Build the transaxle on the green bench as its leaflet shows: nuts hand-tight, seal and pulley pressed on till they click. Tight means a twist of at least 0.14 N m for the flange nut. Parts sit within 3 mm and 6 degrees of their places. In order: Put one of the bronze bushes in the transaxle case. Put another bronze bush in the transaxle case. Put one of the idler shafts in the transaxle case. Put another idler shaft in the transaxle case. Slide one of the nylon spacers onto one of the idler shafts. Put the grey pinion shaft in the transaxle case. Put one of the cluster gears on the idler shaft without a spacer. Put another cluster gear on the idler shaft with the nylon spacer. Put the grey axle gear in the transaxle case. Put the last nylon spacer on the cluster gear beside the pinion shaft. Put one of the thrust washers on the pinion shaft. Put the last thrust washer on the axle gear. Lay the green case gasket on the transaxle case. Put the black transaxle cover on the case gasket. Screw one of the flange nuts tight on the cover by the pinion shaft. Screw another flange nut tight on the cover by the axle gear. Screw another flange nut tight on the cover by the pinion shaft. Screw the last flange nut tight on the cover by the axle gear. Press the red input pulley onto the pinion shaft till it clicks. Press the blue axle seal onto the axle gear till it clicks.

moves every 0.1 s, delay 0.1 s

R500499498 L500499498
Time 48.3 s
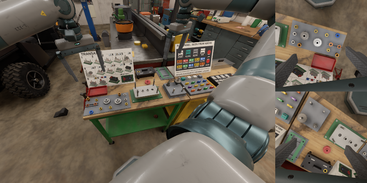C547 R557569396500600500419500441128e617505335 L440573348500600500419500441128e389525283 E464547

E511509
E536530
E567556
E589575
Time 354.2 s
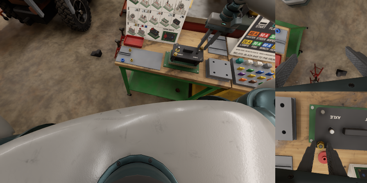C569 R603612368500600500403500523027e654550300 L409567374500600500401500483128e366519303 E490569

R499499499500429500500
R500499499500428500500
R499499500500428500500
R499499499501428500500
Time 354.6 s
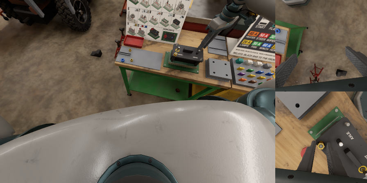C569 R603612368499600500422499438027e654550300 L409567374500600500401500483128e366519303 E490569

R499499499501428500500
R500499499501429500500e499498502
R500498499500429500500
R500498499500429500500
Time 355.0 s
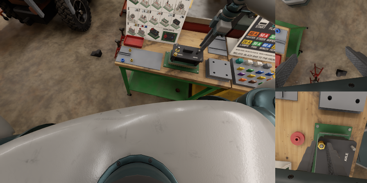C569 R603612368499600500481500402027e654550300 L409567374500600500401500483128e366519303 E490569

R499499498500428500500
R499499498501428500500
R499499498501428500500
R500498499501429500500
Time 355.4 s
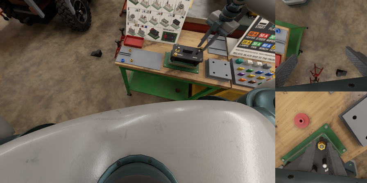C569 R603612368499600499558500418027e654550300 L409568374500600500401500483128e365519303 E490569

R500498499500429500500e499498503
R499498499500441500500
R499498499500462500500
hold
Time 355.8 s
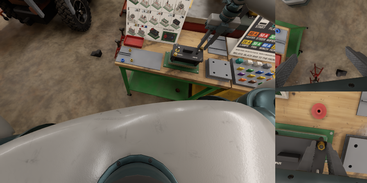C569 R603612368500600499598500482027e654549300 L409567374500600500401500483128e365519303 E490569

hold
hold
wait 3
R499500499
R500501499
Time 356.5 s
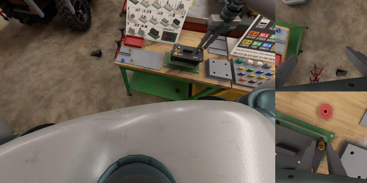C569 R603612368500600499600500498027e654549300 L409567374500600500401500483128e366519303 E490569

hold
hold
hold
hold
R499499498500499500495
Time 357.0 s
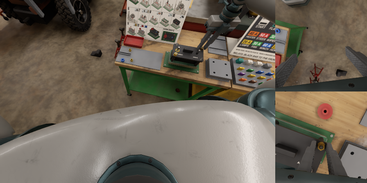C569 R603612368500600499600500498027e654549300 L409567374500600500401500483128e366519303 E490569

R499500498500499500473
hold
R499500498
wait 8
R499501498500503500500
R499501498500518500500
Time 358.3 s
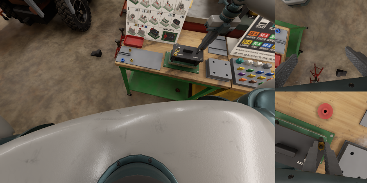C569 R603612368500600500600500498016e654549300 L409567374500600500401500483128e366519303 E490569

R499501499500536500500
R499501499500550500500
R499501499500556500500
R499501499500558500500
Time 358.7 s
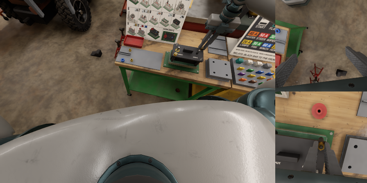C569 R603612368500600500592500461016e654550300 L409567374500600500401500483128e366519303 E490569

R499501499500559500500
R499501499500559500500
R499501498500559500500e499499502
R499501499500559500500
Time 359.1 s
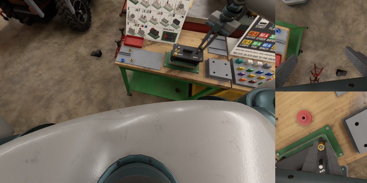C569 R603612368499600500557500418016e654550300 L409567374500600500401500483128e366519303 E490569

R499501499500559500500
R499501499500558500500
R499501499500558500500
R499501499500558500500
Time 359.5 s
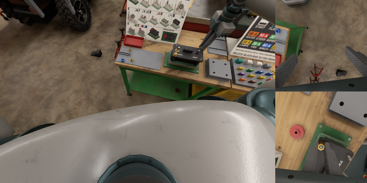C569 R603613368500600500495500400016e654550300 L409567374500600500401500483128e366519303 E490569

R499501499500559500500
R499501499500559500500e499499503
R499501499500559500500
R499501499500559500500
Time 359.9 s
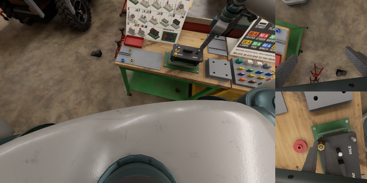C569 R603612368500600501435500424016e654550300 L409567374500600500401500483128e366519303 E490569

R499501500500559500500
R499501500500559500500
R499500500500559500500
R499500500500559500500
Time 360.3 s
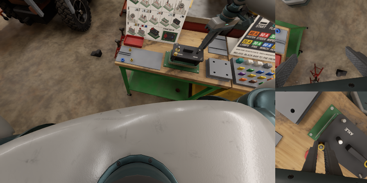C569 R603612368500600500401500487016e654550300 L409567374500600500401500483128e366519303 E490569

R499500500500559500500
R499500500500558500500e499498503
R499500500500558500500
R500500500500559500500
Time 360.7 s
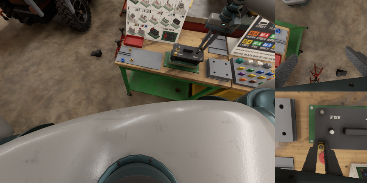C569 R603612368501600500410500543016e654550300 L409567374500600500401500483128e366518303 E490569

R500499500500559500500
R499500499500559500500
R499500499501559500500
R499500499501559500500
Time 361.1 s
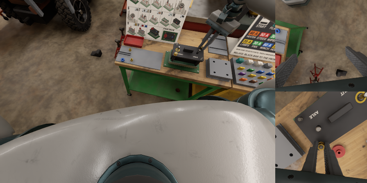C569 R603612368500600500462501593016e654549300 L409566374500600500401500483128e366518303 E490569

R499500499501558500500
R500500499500558500500
R500500499500555500500e499498502
R500500499500540500500
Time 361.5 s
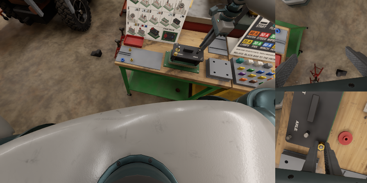C569 R603612368500600500526500597016e654550300 L409566374500600500401500483128e366518303 E490569

R500499499500523500500
hold
hold
hold
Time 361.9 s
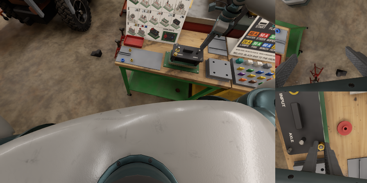C569 R603612368500600500551500586016e654550300 L409567374500600500401500483128e366519303 E490569

hold
R500499499500500500515
R500499499500500500511
hold
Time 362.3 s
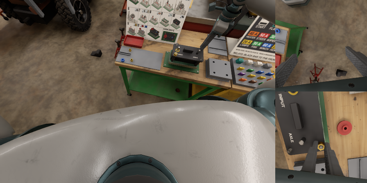C569 R603612368500600500552500586027e654550300 L409567374500600500401500483128e366519303 E490569

R499499499
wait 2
R499499499500489500500
R499499498500468500500
R499499498501449500500
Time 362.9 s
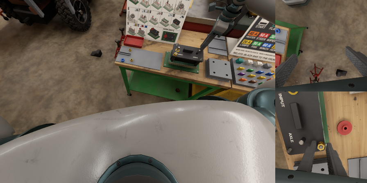C569 R603613368500600499550500587027e654550300 L409567374500600500401500483128e366519303 E490569

R500499499501438500500
R500498499500434500500
R500498499500433500500
R499499499500432500500
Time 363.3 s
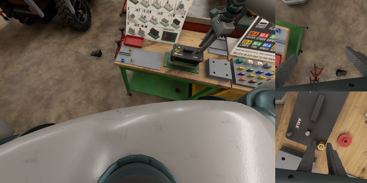C569 R603612368500600500481500598027e654550300 L409567374500600500401500483128e366519303 E490569

R499499499500432500500e499498503
R499499499500432500500
R499499499500433500500
R499499499500433500500
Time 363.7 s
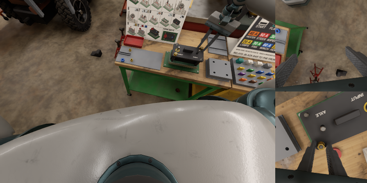C569 R603612368500600500424500566027e654549300 L409567374500600500401500483128e366519303 E490569

R499499499500433500500
R499499499500432500500
R500499498501432500500
R500498498501432500500
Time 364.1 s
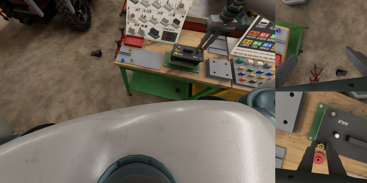C569 R603612368500600500400500496027e654550300 L409567374500600500401500483128e366518303 E490569

R500498498501432500500e499498502
R499498499500432500500
R499498500500433499500
R499499500500433500500
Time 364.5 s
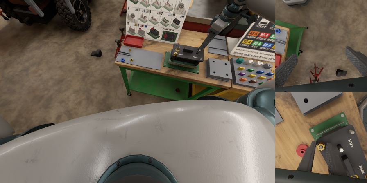C569 R603612368499600500431500428027e654549300 L409567374500600500401500483128e366518303 E490569

R499499499500433500500
R500499499500432500500
R500498499501432500500e499498502
R500498499501444500500
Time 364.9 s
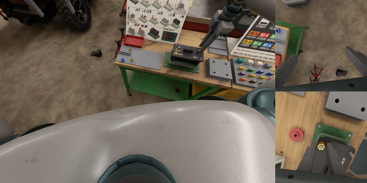C569 R603612368500600499500499400027e654550300 L409567374500600500401500483128e366519303 E490569

R499498499501464500500
hold
R499499499
hold
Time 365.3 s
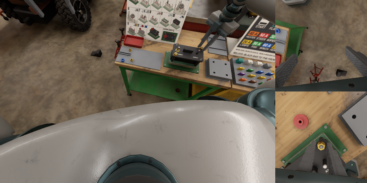C569 R603612368500600500547500412027e654549300 L409567374500600500401500483128e366519303 E490569

hold
hold
R500500498500502500495
R500501498500504500473
hold
